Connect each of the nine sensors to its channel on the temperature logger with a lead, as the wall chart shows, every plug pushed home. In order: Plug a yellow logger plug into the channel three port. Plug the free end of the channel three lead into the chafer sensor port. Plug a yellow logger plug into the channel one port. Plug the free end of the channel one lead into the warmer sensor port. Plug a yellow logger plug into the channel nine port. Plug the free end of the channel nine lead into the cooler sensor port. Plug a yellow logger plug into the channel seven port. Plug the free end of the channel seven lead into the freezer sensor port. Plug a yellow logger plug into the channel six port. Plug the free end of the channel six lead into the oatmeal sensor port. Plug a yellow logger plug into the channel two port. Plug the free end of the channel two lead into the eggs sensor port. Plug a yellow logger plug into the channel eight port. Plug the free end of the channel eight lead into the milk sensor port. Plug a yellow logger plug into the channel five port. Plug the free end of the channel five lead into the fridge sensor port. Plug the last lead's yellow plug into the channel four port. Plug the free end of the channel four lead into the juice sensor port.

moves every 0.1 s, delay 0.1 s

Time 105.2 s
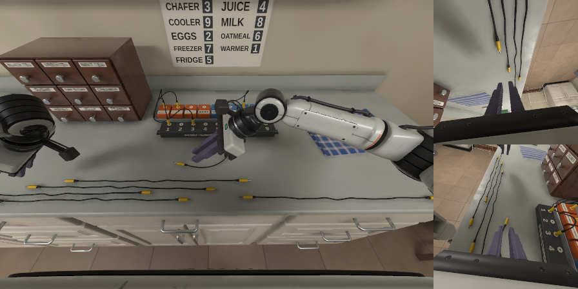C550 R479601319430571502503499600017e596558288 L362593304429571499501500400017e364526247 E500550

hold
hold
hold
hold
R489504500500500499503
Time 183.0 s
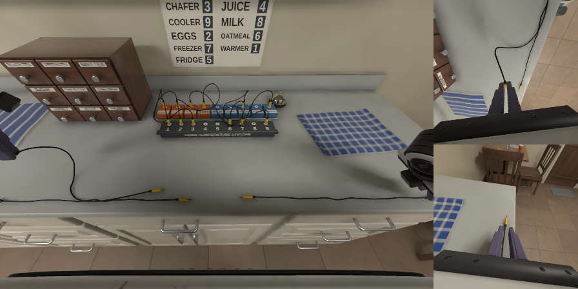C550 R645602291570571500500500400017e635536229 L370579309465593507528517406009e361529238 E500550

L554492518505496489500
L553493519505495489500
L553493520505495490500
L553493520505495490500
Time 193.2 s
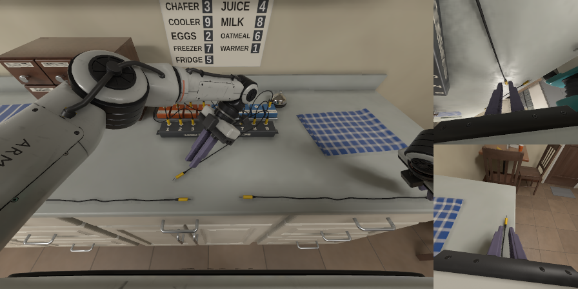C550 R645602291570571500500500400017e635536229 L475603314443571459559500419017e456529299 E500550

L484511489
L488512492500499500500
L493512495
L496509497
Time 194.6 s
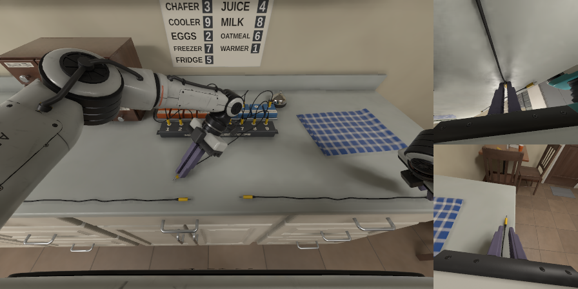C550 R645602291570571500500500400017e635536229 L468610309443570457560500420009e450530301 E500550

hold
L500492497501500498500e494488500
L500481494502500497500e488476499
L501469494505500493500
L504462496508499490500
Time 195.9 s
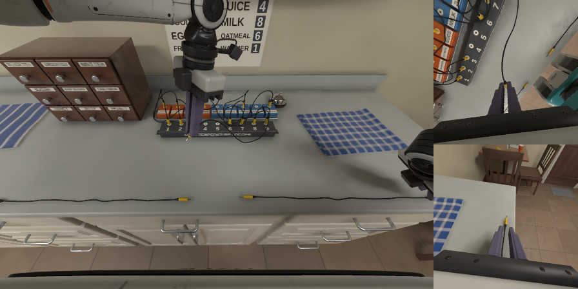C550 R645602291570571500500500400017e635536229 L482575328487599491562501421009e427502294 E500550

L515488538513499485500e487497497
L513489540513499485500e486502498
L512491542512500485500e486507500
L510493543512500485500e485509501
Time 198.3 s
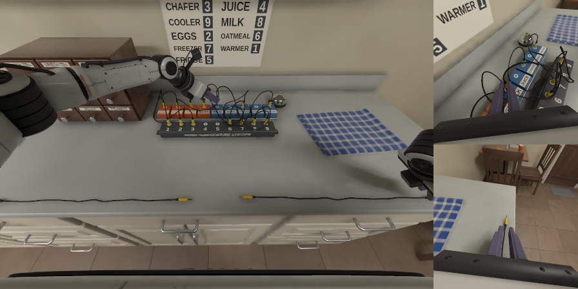C550 R645602291570571500500500400017e635536229 L497595390554570546565500424009e417536299 E500550

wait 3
L503502499
L505503498
L504504498
L501504499
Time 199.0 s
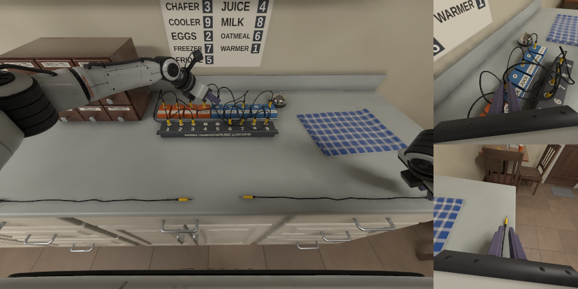C550 R645602291570571500500500400017e635536229 L499596389554570546565500424009e417536299 E500550

hold
L498501501
L497500501
L497500501
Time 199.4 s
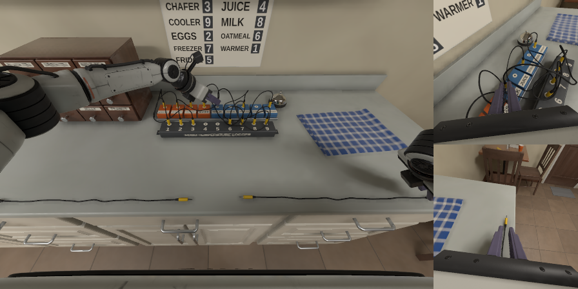C550 R645602291570571500500500400017e635536229 L498596389554570546565500424009e417537299 E500550

L498501501
hold
L500503500
L500504500
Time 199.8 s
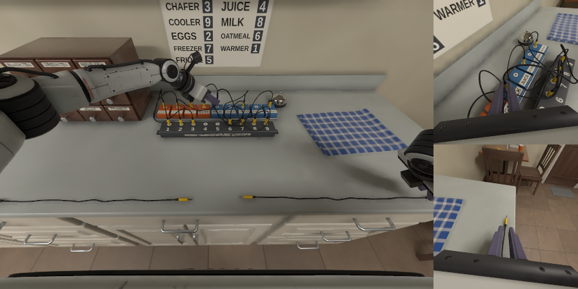C550 R645602291570571500500500400017e635536229 L497597390554570546565500424009e417537299 E500550

L501504500
hold
hold
L500506500
L500510500
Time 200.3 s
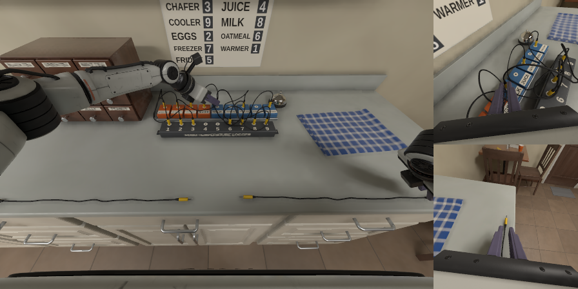C550 R645602291570571500500501400017e635536229 L497598390554570547565500424009e417538299 E500550

L500513500
L499514500
L499514500
hold
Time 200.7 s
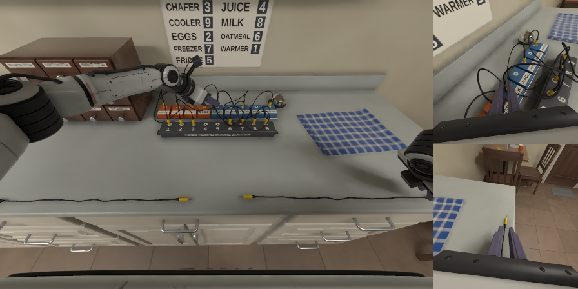C550 R645602291570571500500501400017e635536229 L498600390555569547565501424009e417540299 E500550

hold
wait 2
L499505500498500502514
L499502500498500502508
L499501500
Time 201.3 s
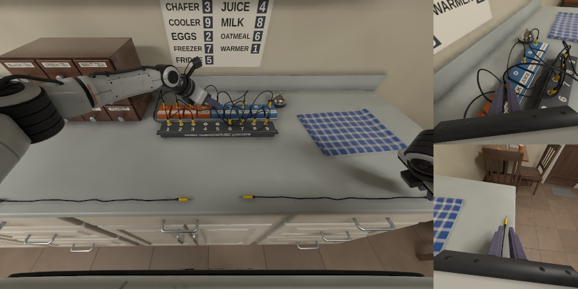C550 R645602291570571500500500400017e635536229 L497600390554570546565500424022e417539299 E500550

L499498499
L495493495
L490487492e485486496
L484479488e477482493
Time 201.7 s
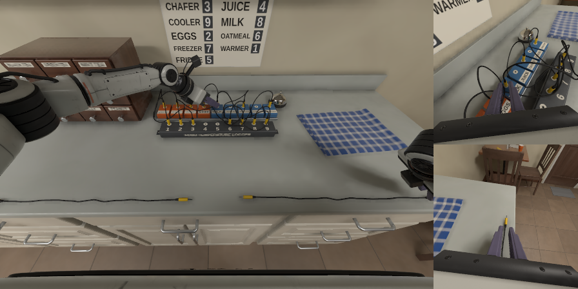C550 R645602291570571500500500400017e635536229 L495597388554571546565500424017e414536298 E500550

L481474483e472479489
L477468479
L473465476499501502500
L470464474497503507500
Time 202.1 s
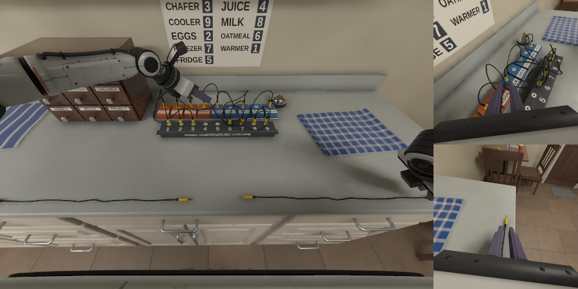C550 R645602291570571500500500400017e635536229 L485584379553571546565501424017e400527292 E500550

L468468472495505512500
L463477471494506514500e484476484
L457487469494506514500e483480483
L454497468493505514500e482486482
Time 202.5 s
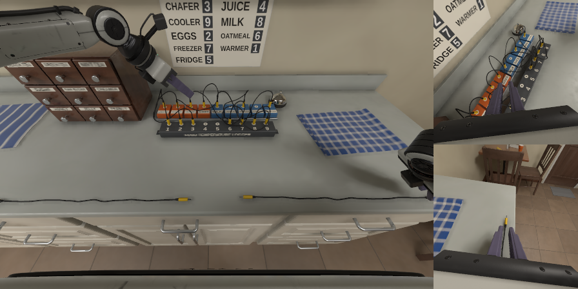C550 R645602291570571500500500400017e635536229 L466573365539584536558508419017e392516284 E500550

L453504467493505515500e483491483
L452509467493506516500e483494483
L451509467494506516500e483495482
L452509467494506515500e484496482
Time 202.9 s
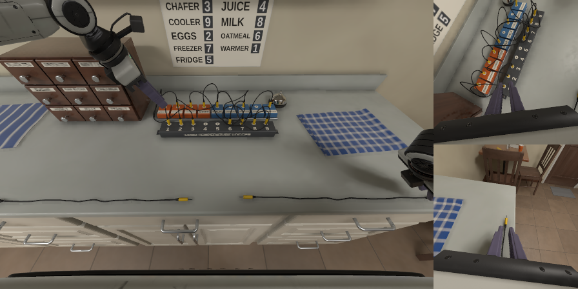C550 R645602291570571500500501400017e635536229 L448576352524593527550513414017e383514276 E500550

L453509467493505515500e486497483
L452509468493505516500e487498483
R502501500 L451509468493506516500e487500483
R511503500 L451509468493506515500e487500482
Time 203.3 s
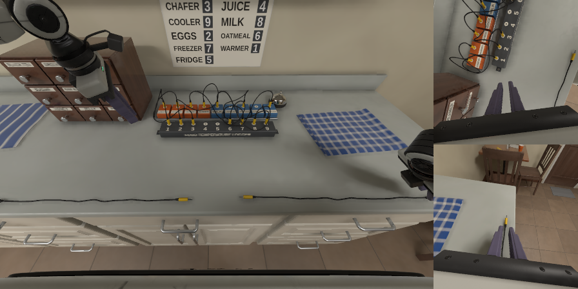C550 R645602291570571500500500400017e635536229 L427579338504598518540515409017e377513268 E500550

R520507501 L451508467494505515500
R525512501500499499500 L451508467494505516500
R524514500 L451509468493505516500
R516514500 L452509468493505515500
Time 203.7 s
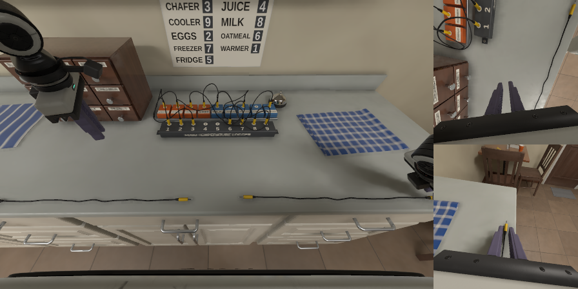C550 R656608291571570500500500400017e635537225 L403584322481598509528514405017e370516258 E500550

R507513500500500500483 L453508468494506515500
R502508500 L453509468494506516500
L453509468493505516500e490511479
L453508469493505515500e490512476
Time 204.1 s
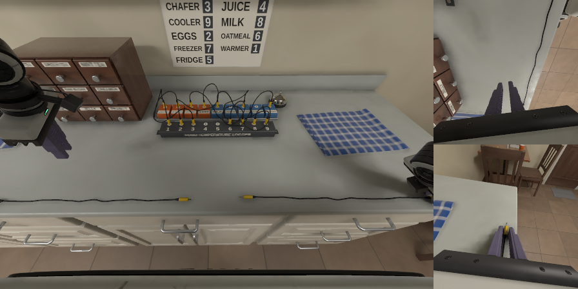C550 R657610291571570500500500400009e636537226 L383588308460592503517511402017e365521248 E500550

L454508470494505515500
L455508469494505515500
L456508469494505515500
L459510472495504514500
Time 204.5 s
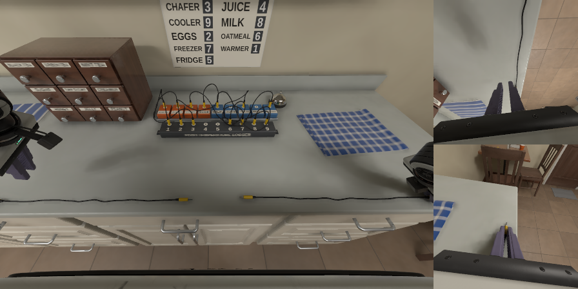C550 R657610291571570500500500400009e636537226 L365591296444583500508506401017e361531235 E500550

L463513476495504513500
L470517482496503510500
L478519489497503508500
L486517494498502506500
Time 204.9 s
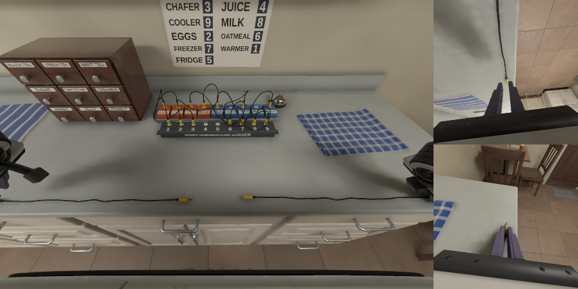C550 R657610291571570501500500400009e636537226 L351599288431572499502501400017e360538225 E500550

L492513498498501504500
L497507500
hold
hold
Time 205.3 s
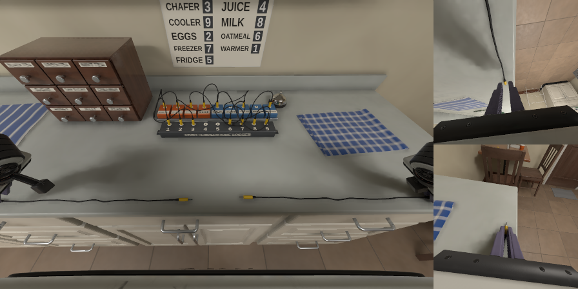C550 R657610291571570500500500400009e636537226 L350602288429571499501500400017e360537226 E500550

hold
hold
L501499500
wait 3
R500492497500501501500
R497481494501502503500
